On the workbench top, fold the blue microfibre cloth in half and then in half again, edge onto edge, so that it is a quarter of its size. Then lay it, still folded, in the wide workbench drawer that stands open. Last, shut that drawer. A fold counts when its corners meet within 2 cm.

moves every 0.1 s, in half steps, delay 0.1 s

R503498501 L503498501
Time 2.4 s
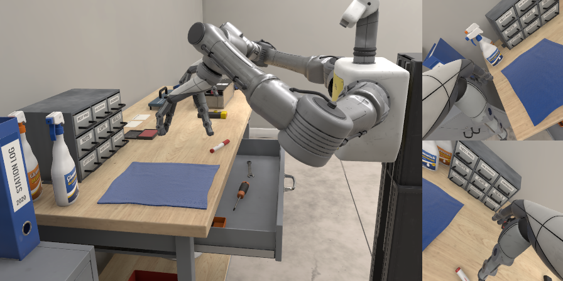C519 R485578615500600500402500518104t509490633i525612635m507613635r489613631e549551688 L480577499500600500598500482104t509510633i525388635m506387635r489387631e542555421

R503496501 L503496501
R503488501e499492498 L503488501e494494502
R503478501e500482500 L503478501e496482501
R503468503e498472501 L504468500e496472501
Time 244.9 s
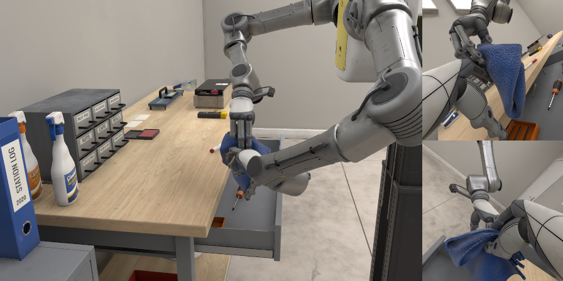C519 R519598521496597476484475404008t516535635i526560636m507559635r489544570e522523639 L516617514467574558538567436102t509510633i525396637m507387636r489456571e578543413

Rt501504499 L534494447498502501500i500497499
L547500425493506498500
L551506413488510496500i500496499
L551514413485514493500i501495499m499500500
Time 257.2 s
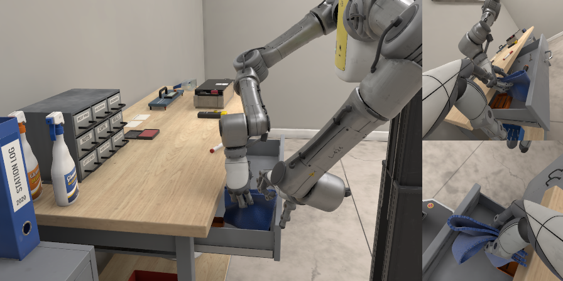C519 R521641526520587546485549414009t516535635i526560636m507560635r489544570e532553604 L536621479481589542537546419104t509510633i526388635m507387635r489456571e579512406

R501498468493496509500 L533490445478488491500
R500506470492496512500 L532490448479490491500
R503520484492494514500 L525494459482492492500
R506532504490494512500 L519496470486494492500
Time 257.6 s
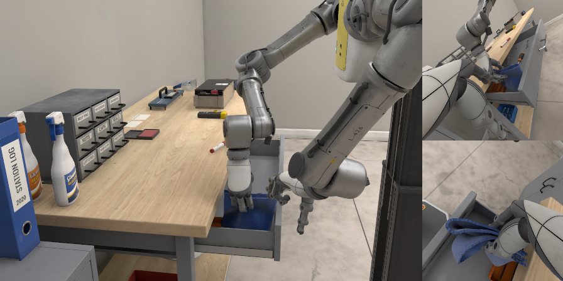C519 R521643519512590542485543411009t516535635i526560636m507561635r489544570e534555601 L542620466485595527546531417104t509510633i526388635m507387635r489456571e581501406

R508532522489496511500 L511496485
R510530533491498510500e523542545 L507496497
R510526537490498508500e524542549
R510524537489498506500
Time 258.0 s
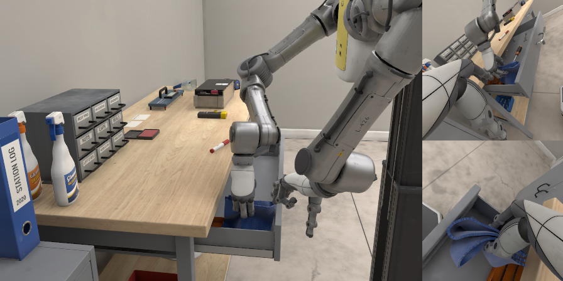C519 R522650524504594535484535408009t516535635i526560636m507561636r489544570e538563611 L544620463487597523549526417104t509510633i526388635m507387635r489456571e581498406

R510522537490498508500
R510522537489498506500
R509522541489500504500
R509522541487500505500
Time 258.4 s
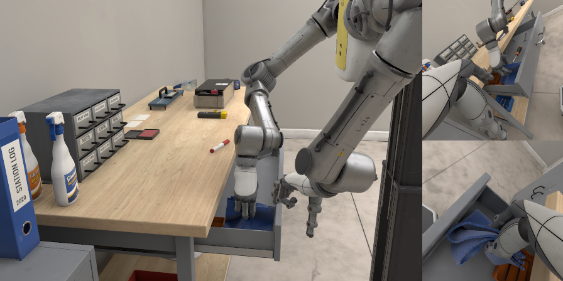C519 R523655530500596529484528405009t516535635i526560636m507561636r489544570e541568622 L544620463487597523548526417104t509510633i526388635m507387635r489456571e581499406

R509520535487500505500
R507516530489500504500
R507512523493500503500
R506508517494498502500
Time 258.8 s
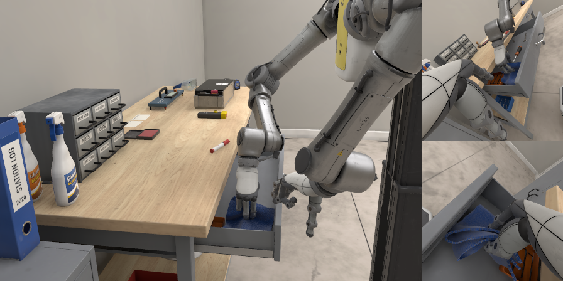C519 R524659537497598520483519403009t516536635i526560636m507561636r489544570e546572631 L544620463487597523548526417104t509510633i526388635m507387635r489456571e581499406

R504504511496500501500
hold
hold
hold
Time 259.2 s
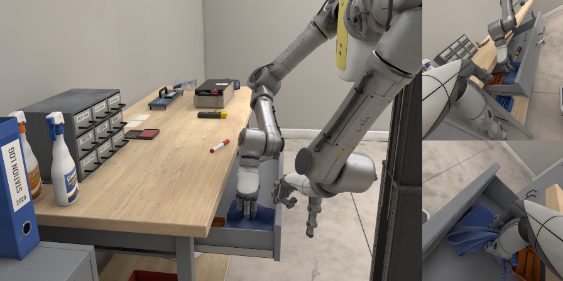C519 R524660538496598518483517403009t516536635i526560636m507561636r489544570e547572633 L544620463487597523548526417104t509510633i526388635m507387635r489456571e580499406

hold
hold
hold
R501504508490500502500
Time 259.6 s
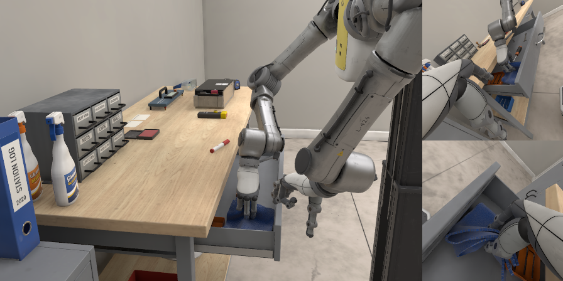C519 R524660538496598518483517403009t516536635i526560636m507561636r489544570e547572633 L544620463487597523548526417104t509510633i526388635m507387635r489456571e580499406

R502510516477500502500
R503516525468500501500
R505518524464500501500i499498499
R505518524462500501500
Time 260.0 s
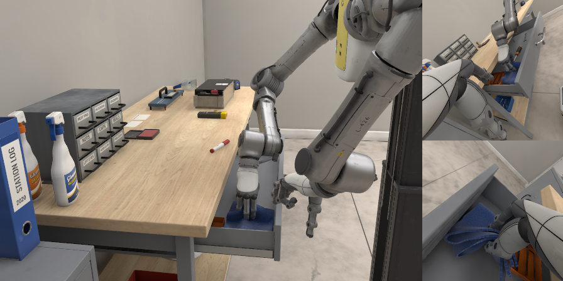C519 R524662540496600502483501401009t516536635i526560636m507561636r489544570e554576642 L544620463487597523548526417104t509510633i526388635m507387635r489456571e580499406

R501516521460500502500
R500512517465500503500
R501510515471500502500
R502508512477500502500
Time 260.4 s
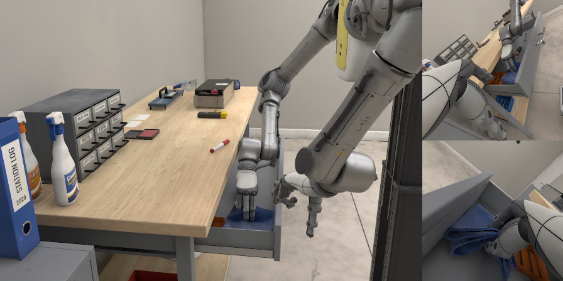C519 R524666543494596474484473405009t516536635i526561636m507561636r489544570e560579649 L544620463487597523548526417104t509510633i526388635m507387635r489456571e581499406

R503506509484498502500
R502502506489500500500
R501498502496500500500
hold
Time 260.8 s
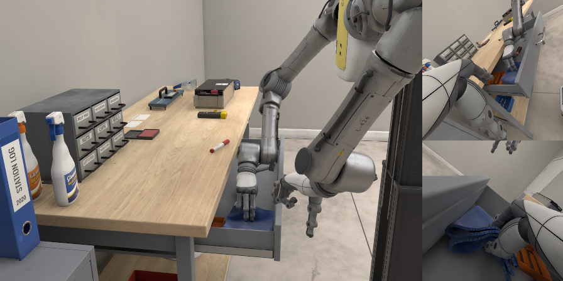C519 R524666544494594466484465408009t516536635i526561636m507561636r489544570e560579649 L544620463487597523548526417104t509510633i526388635m507387635r489456571e580499406

hold
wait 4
Rt500501500i500500499m500501500
Rt498491501i501511501m500512501r500500501
Rt497479500i500520500m500523500
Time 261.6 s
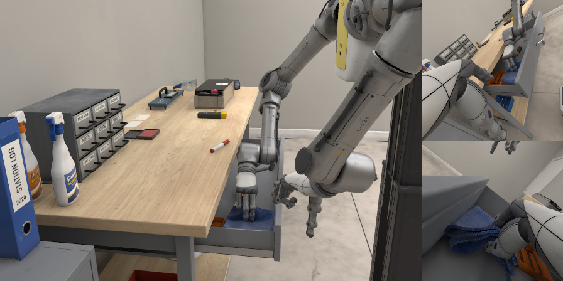C519 R524666544494594466484466407010t516536635i526562636m507563636r489544570e560579649 L544620463487597523548526417104t509510633i526388635m507387635r489456571e580499406

Rt496476499i500523500m500525499
Ri499519499m500519499
Rt499491499i499513499
hold
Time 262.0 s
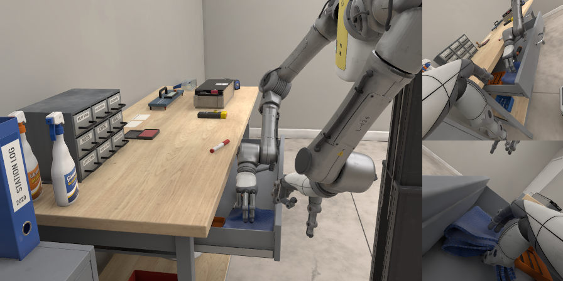C519 R524666544494594466484466407059t512512634i526587636m507589636r489544571e560579649 L544620463487597523548526417104t509510633i526388635m507387635r489456571e580499406

Ri500503500
hold
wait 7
R501500504
R503498507
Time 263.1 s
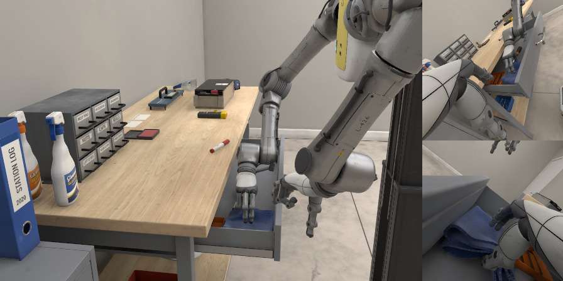C519 R524667544494594466484466407065t512510634i526592636m507591636r489544571e560579649 L544620463487597523548526417104t509510633i526388635m507387635r489456571e580499406

R505498513
R506498517503500501500
R506498521
R507496523502500499500
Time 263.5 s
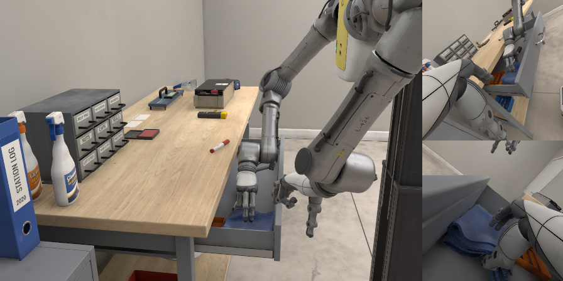C519 R525666548494594467484467407065t512510634i526592636m507591636r489544571e561578652 L544620463487597523548526417104t509510633i526388635m507387635r489456571e580499406

R505496526
R506496528502500499500
R506496528
R507496530502500499500
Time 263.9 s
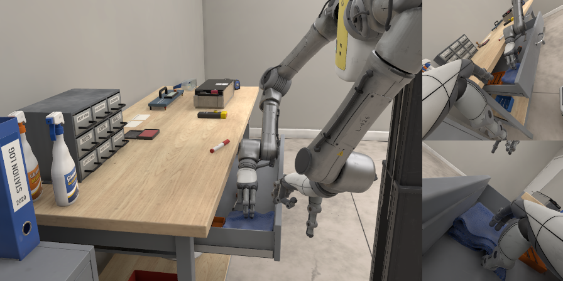C519 R526666554495595469484468407065t512510634i526592636m507591636r489544571e562576657 L544620463487597523548526417104t509510633i526388635m507387635r489456571e580499406

R507490525504500499500
R506478521506500500500
R503464518508500499500
R503452520510500498500
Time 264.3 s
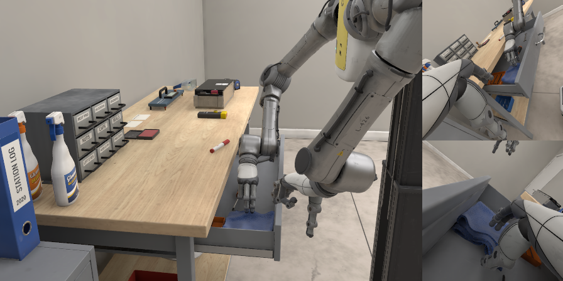C519 R527661558495596474484473405065t512510634i526592636m507591636r489544571e562573662 L544620463487597523548526417104t509510633i526388635m507387635r489456571e580499406

R503442525512500498500
R503434526514500497500
R503430526514500497500
R503426526514498497500
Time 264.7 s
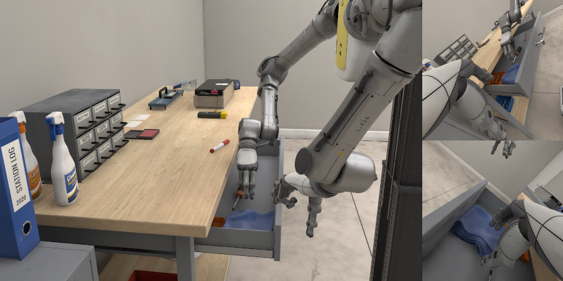C519 R527649563496598482483482403065t512510634i526592636m507591636r489544571e559565670 L544620463487597523548526417104t509510633i526388635m507387635r489456571e581499406

R505432524512498498500
R503444520509500497500
R503460514507500497500
hold
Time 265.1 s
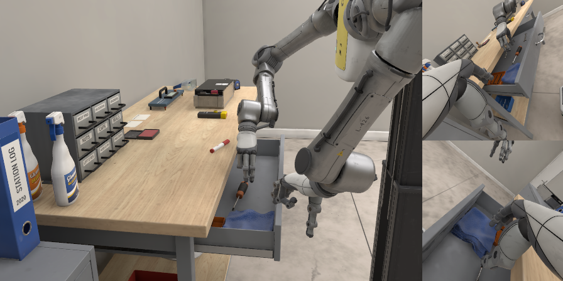C519 R527636568498599490484489402065t512510634i526592636m507591636r489544571e555555675 L544620463487597523548526417104t509510633i526388635m507387635r489456571e581499406

R503494503
R503498501
hold
R501506497497502499500t501504500i500498500m500497500
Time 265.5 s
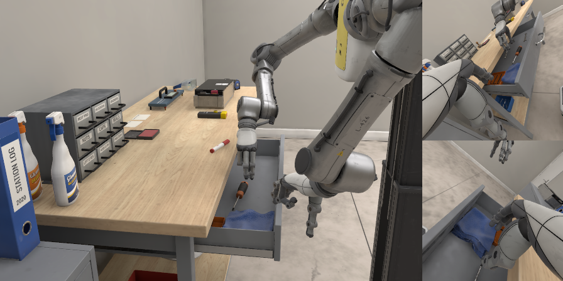C519 R527636568498599490484490402065t512510634i526592636m507591636r489544571e554554675 L544620463487597523548526417104t509510633i526388635m507387635r489456571e581499406

R502520489497504497500t501506500i500496500m500495500
R501534478496508495500i500496500
R500544472493510494500i500496500
R500550470493510494500t500505500m500497500
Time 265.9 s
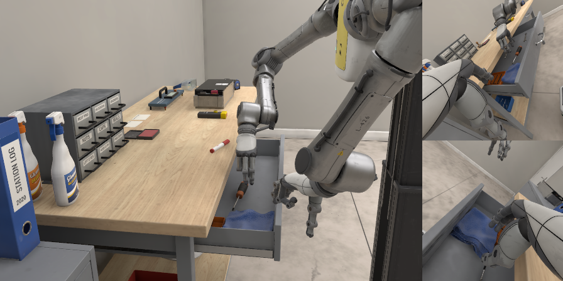C519 R527644563502599486477487403055t513516634i526587636m507586636r489544571e556561671 L544620463487597523549526417104t509510633i526388635m507387635r489456571e581499406

R500550470493510494500t500499500i500499500m500499500
R500550472493510494500t500499500i500499500
R502554476492508496500t500498500
R502556482494506500500
